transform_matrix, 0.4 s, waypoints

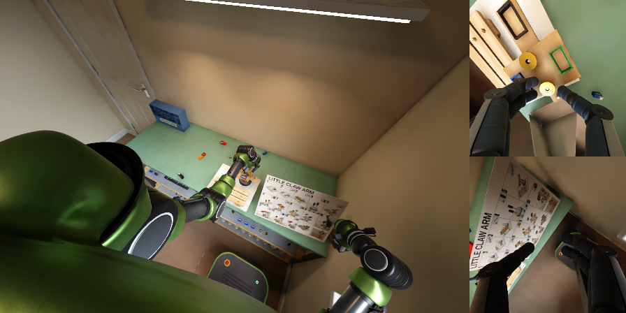R 400 -241 1151, 26 -1 -97, -75 -63 -19, 41, tips 0 -30 145, 12 28 147, -12 29 147. L 629 200 949, -10 6 -99, 80 -58 -11, 30, tips 0 24 145, 12 -23 147, -12 -23 147. Base. Camera 100 35 1824, 54 28 -79, 46 -89 0
right matrix: 0.605 -0.753 0.258 0.400 -0.777 -0.629 -0.014 -0.241 0.173 -0.192 -0.966 1.151; gripper: 0.041; thumb: 0.000 -0.030 0.145; index: 0.012 0.028 0.147; middle: -0.012 0.029 0.147
left matrix: 0.587 0.804 -0.095 0.629 0.809 -0.584 0.059 0.200 -0.008 -0.112 -0.994 0.949; gripper: 0.030; thumb: 0.000 0.024 0.145; index: 0.012 -0.023 0.147; middle: -0.012 -0.023 0.147
base: 0.000 0.000 0.000

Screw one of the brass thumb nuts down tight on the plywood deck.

right matrix: 0.605 -0.753 0.258 0.400 -0.777 -0.630 -0.015 -0.241 0.174 -0.191 -0.966 1.151; gripper: 0.042; thumb: 0.000 -0.029 0.145; index: 0.012 0.029 0.147
left matrix: 0.201 0.974 -0.103 0.630 0.980 -0.200 0.020 0.199 -0.002 -0.105 -0.994 0.943; gripper: 0.020; thumb: 0.000 0.020 0.146; index: 0.012 -0.018 0.147; middle: -0.012 -0.018 0.147
